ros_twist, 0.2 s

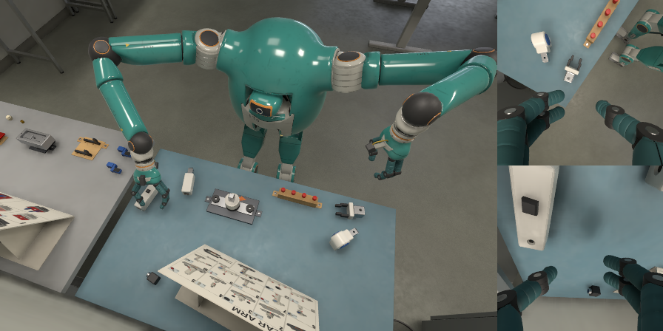R 538 -317 80, 49 12 -86, -24 97 0, 58, tips 0 -38 145, 12 37 147, -12 37 146. L 315 371 300, -1 -1 -100, -87 -49 1, 38, tips 0 28 145, 12 -27 147, -12 -27 146. Base. Camera 808 138 967, -50 -16 -85, -28 96 -1

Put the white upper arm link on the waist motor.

right_twist: {linear: {x: 0.000, y: 0.000, z: 0.000}, angular: {x: 0.00, y: 0.00, z: 0.00}}
right_gripper: {position: 0.058}
right_thumb: {thumb_x: 0.000, thumb_y: 0.000, thumb_z: 0.000}
right_index: {index_x: 0.000, index_y: 0.000, index_z: 0.000}
right_middle: {middle_x: 0.000, middle_y: 0.000, middle_z: 0.000}
left_twist: {linear: {x: 0.000, y: 0.000, z: 0.000}, angular: {x: 0.00, y: 0.00, z: 0.00}}
left_gripper: {position: 0.038}
left_thumb: {thumb_x: 0.000, thumb_y: 0.000, thumb_z: 0.000}
left_index: {index_x: 0.000, index_y: 0.000, index_z: 0.000}
left_middle: {middle_x: 0.000, middle_y: 0.000, middle_z: 0.000}
cmd_vel: {linear: {x: -0.244, y: 0.086}, angular: {z: 0.00}}
